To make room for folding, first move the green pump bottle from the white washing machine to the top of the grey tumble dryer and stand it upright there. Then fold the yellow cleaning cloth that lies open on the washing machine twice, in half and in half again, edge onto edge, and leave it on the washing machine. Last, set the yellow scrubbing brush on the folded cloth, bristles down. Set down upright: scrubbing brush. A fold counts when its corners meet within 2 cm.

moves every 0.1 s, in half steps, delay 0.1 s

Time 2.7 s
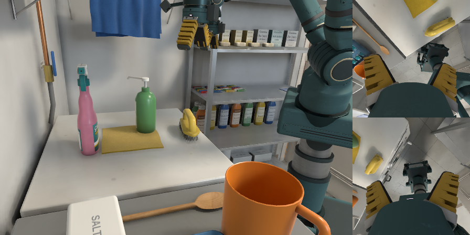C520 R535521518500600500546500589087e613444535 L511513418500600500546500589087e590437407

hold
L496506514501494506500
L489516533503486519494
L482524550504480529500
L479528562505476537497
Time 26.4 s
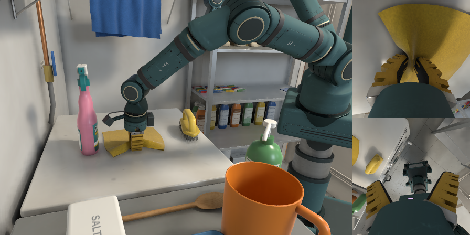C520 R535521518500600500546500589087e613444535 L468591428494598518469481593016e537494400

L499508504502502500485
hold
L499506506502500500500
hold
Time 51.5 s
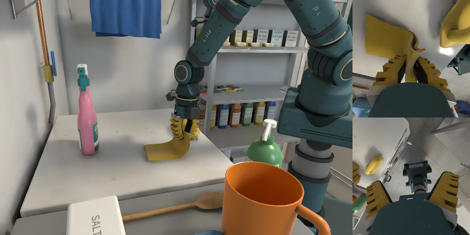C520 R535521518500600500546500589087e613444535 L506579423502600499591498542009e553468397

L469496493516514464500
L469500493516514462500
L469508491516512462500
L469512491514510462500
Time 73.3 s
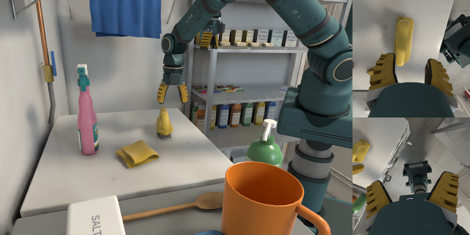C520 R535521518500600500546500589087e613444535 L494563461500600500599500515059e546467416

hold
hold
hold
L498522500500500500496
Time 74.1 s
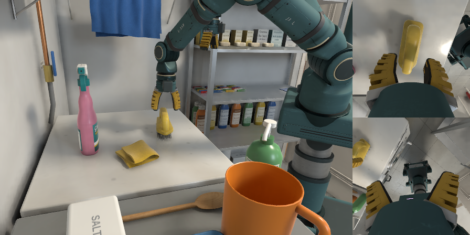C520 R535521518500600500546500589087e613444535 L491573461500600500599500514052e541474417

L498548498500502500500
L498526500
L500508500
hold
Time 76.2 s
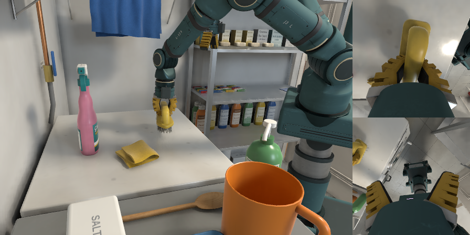C520 R535521518500600500546500589087e613444535 L490572460500600500599500513001e541473416

L496468489
L497484495
hold
L500500500
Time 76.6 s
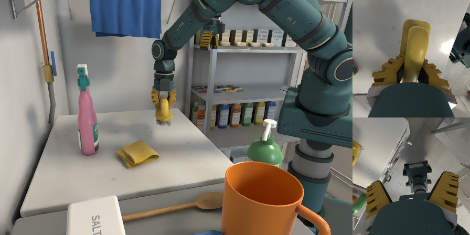C520 R535521518500600500546500589087e613444535 L489568459500600500599500513001e543471415

hold
L500498498500498502500
L499498494500488502500
L496498485500474502500
L494498475499458504500
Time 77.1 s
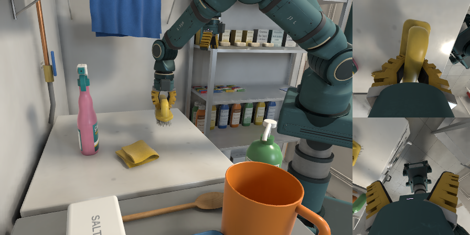C520 R535521518500600500546500589087e613444535 L489568458499600500598501519001e544470415

L491498468499446504500
L491496464499440504500e509492495
L490496462499436506500e509490495
L490498462497436506500
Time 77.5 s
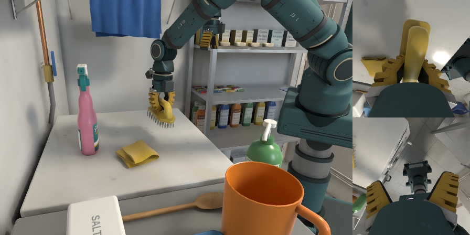C520 R535521518500600500546500589087e613444535 L487568451497600498582504557001e546468415

L489496464499438506500
L491496464499436506500
L491496464501436506500
L491498462501436508500
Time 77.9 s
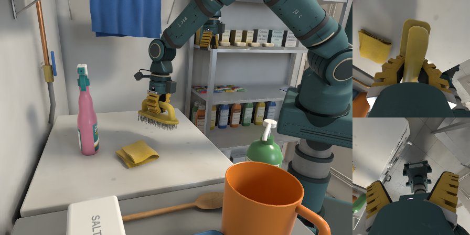C520 R535521518500600500546500589087e613444535 L485567443494600495546507589001e547465415

L490498462501436508500
L491496464501438506500
L489496464501438508500
L491496464503438509500
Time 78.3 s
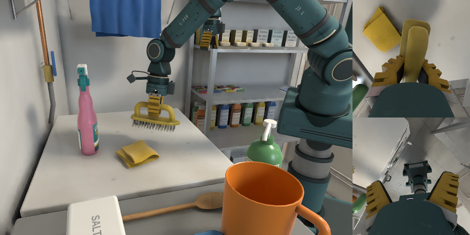C520 R535521518500600500546500589087e613444535 L483567435491599493499507600001e548463417

L491498462503436509500
L490498462502436510500e502498498
L489500464502438510500
L489504464503446509500
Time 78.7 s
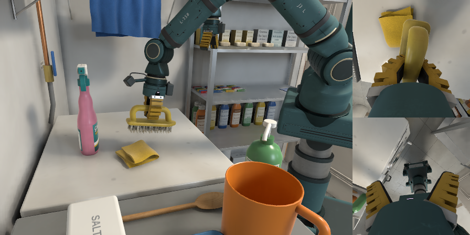C520 R535521518500600500546500589087e613444535 L481566427488599490453504588001e549463417

L487510468501456506500
L485522476499472504500
L486528484500490502500
L489518490
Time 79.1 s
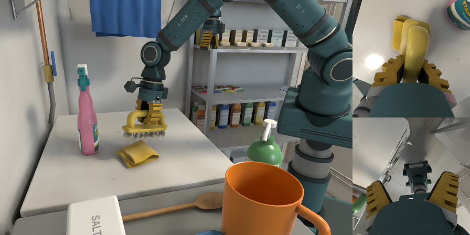C520 R535521518500600500546500589087e613444535 L478570421488598487430501572001e546466418

L496506497500500500500
hold
hold
L494504497502500498500
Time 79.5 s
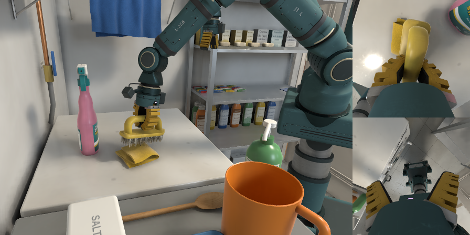C520 R535521518500600500546500589087e613444535 L477572420488598487430501571001e545467418

L491510493
L489510490502500498500
L488506488
L486504488
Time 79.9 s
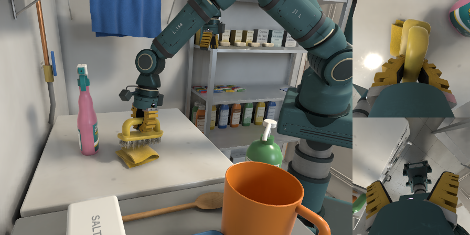C520 R535521518500600500546500589087e613444535 L475573418489599489430500571001e543470416

L487504490
L487504492
L487502490
L485502490
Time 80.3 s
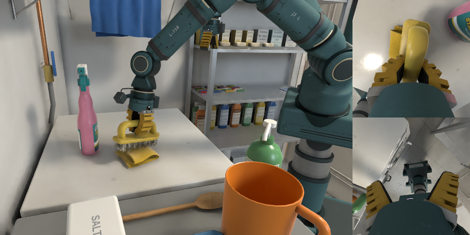C520 R535521518500600500546500589087e613444535 L472574416489599489430500571001e542473415

L487502490
L493502495
L498502498
hold
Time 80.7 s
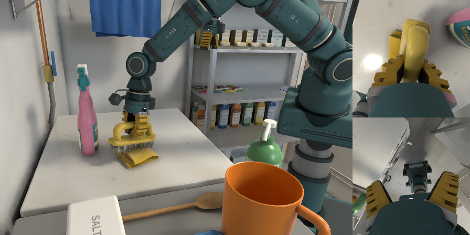C520 R535521518500600500546500589087e613444535 L470575414489599489430500571001e541474415

hold
R492508487501484504496 L500482498500506500500
R484518469501468508488 L501468496500516500500
R481526455502454510500 L501472492500532498500
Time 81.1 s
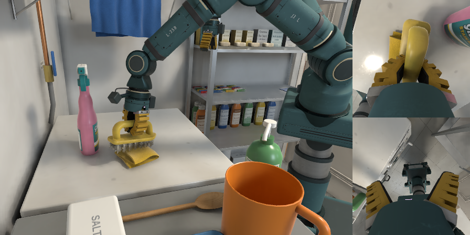C520 R533523515497600500535501594087e611444534 L470571414488599489434500575001e543472414

R475530448502442512479 L501484490500548498500
R470534441502436514500 L501492490500558498500
R470534441504436515491 L502496488502562498500
R470534441504434517500 L502498486502564498500
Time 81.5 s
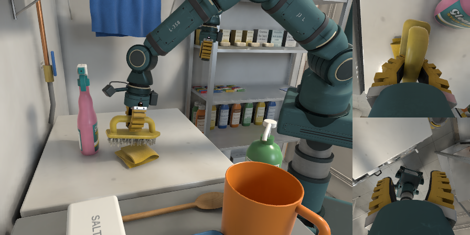C520 R527530503487599499489499599059e606448532 L470569412486599495470500595001e545472407

R469536439504434517490 L502500486500566500500
R469538437504434517500 L502500488500568500500
R469538437505434519490 L502500488502568500500
R467540434507434521500 L502500486502568500500e511520455
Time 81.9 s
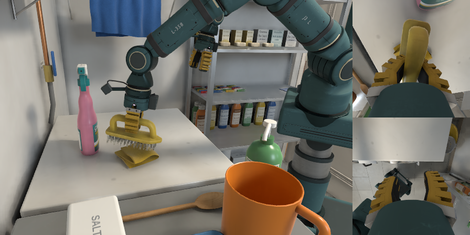C520 R520538490477597493443492582043e598454529 L470569409486599503520500598001e547474399

R468540432507436523490 L500500486502568502500
R466542430508438526500 L498502486502566502500
R464544430510440528490 L500504490502564502500
R465548426511442532500 L501510490502556502500
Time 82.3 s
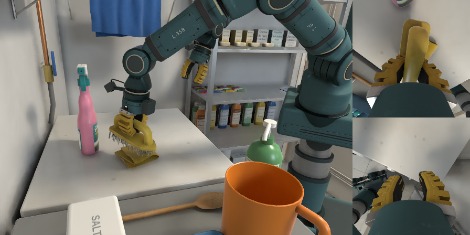C520 R513548474464592486415474546026e590461524 L470570406488599511565499576001e548479391

R463550424511444536491 L500512490502546502500
R461554421512444540500 L499516494502530502500
R461554423512450542491 L500520498500516500500
R471542439509462534500 L500516500
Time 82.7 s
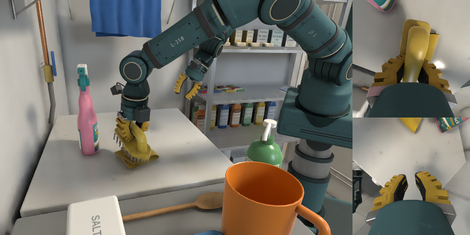C520 R504560458447581476415447506011e584468509 L470573405490598514581500558001e548483388

R480528457507474523500 L500510500500502500500
R483526467505478521500 L500506500
R483522467503480521500e537520346 L500506500
R476520456504476525495e530544365 L500506498
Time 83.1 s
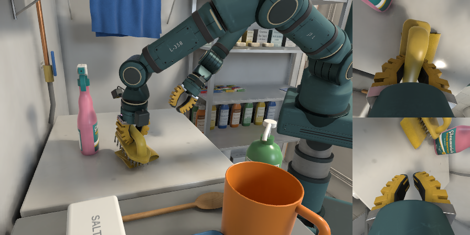C520 R501566449440574468425434488011e588472483 L470576405490598515582500558001e547485388

R464536444509468534500e518582377
R455550435511464536495e507606396
R453550438506474527500 L500502500
R455546451504484517500 L500500500
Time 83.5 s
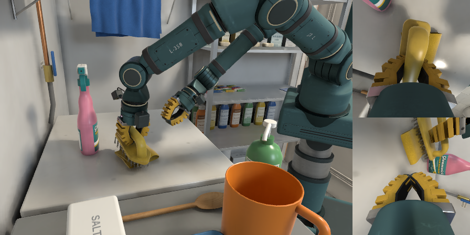C520 R492575436434562458446422469000e589491463 L470576405490598514582500558001e547485388

R456542467501494508500
R459538474
R463534476
R472524484
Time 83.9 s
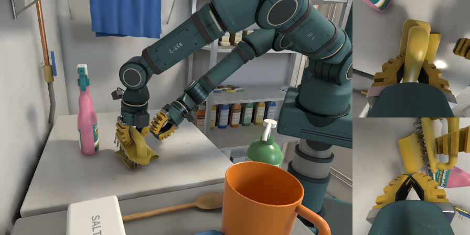C520 R483584429433560456450420466000e583505466 L470576405490598514582500558001e547485388

R484512496
hold
hold
R491500495
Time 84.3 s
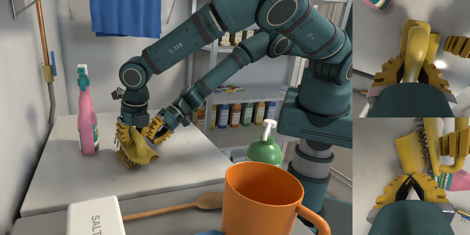C520 R481585428433560456450420467000e581508467 L470576405490598514582500558001e547485388

R479500491500502498500
R477500491
R481498491
R487500492
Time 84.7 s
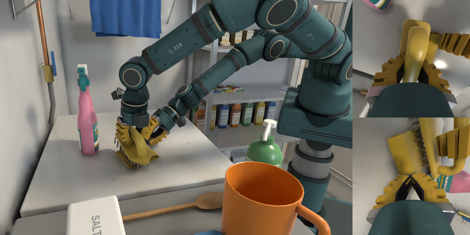C520 R477585426433561457449420467000e579513470 L470576405490598514582500558001e547485388

R489500492
R489500494 L500500500
R491500493
hold
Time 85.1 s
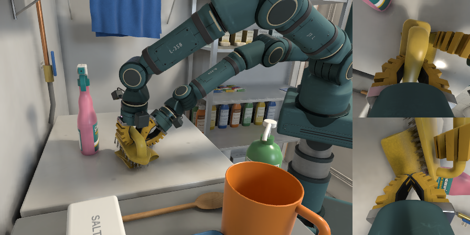C520 R475585425433561457449420467000e579517470 L470576405490598514582500558001e547485388

R498500498
hold
hold
R498500498
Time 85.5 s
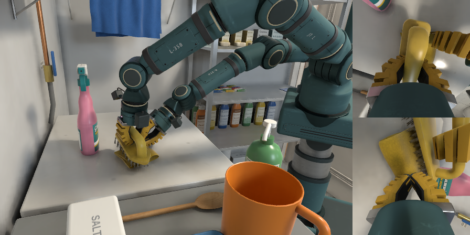C520 R475585424433561457449420467000e579518470 L470576405490598514582500558001e547485388

R496500497500502502500
R497502495
R495502495
R495502495
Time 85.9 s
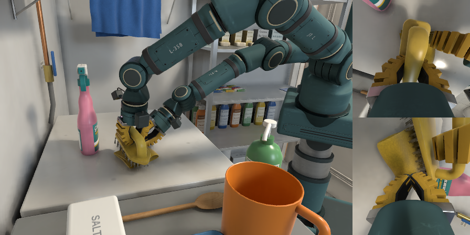C520 R474586424432560457450420468000e579520469 L470576405490598514582500558001e547485388

R496502497
R498500498
hold
hold
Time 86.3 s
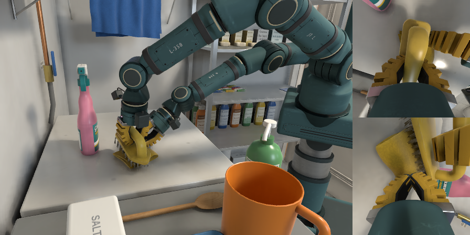C520 R473586423432560457450420468000e579522469 L470576405490598514582500558001e547485388

hold
L491488493493500495500
L480478485485500490500
L469486477485500490500
L464498468487500492500
